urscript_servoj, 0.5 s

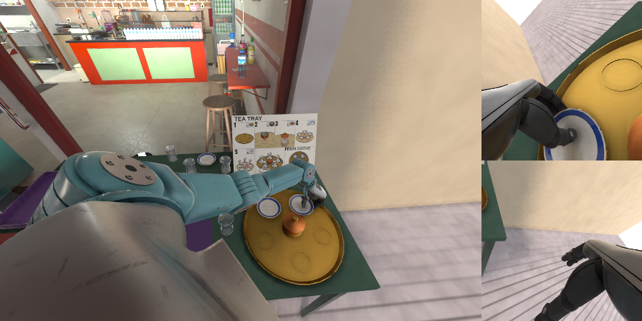R joints 3 31 -3 137 23 -95 24, 383 -277 211, 0 0 -100, 100 0 0, 96, tips 15 -12 123, 21 106 124, 4 106 125. L joints 45 12 -22 41 39 -54 -33, 583 228 23, -12 8 -99, -84 52 14, 29, tips 15 -25 124, 21 -69 125, 4 -69 125. Torso joints 429. Base. Head 52 42. Camera 85 66 673, 46 59 -67, 79 -62 0
servoj([0.0609, 0.5486, -0.0493, 2.3906, 0.4027, -1.6551, 0.4234]) # right
rq_move(0) # right
set_thumb([0.015, -0.012, 0.123]) # right
set_index([0.021, 0.106, 0.124]) # right
set_middle([0.004, 0.106, 0.125]) # right
servoj([0.7826, 0.2106, -0.3878, 0.7189, 0.6838, -0.9508, -0.5765]) # left
rq_move(178) # left
set_thumb([0.015, -0.025, 0.124]) # left
set_index([0.021, -0.069, 0.125]) # left
set_middle([0.004, -0.069, 0.125]) # left
set_torso([0.429])
set_base([0.000, 0.000, 0.0000])
set_head([0.9077, 0.7333])

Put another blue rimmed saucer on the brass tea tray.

servoj([0.7633, 0.2184, -0.3891, 0.7575, 0.6779, -0.9626, -0.5590]) # left
rq_move(176) # left
set_base([0.000, 0.000, 0.0001])
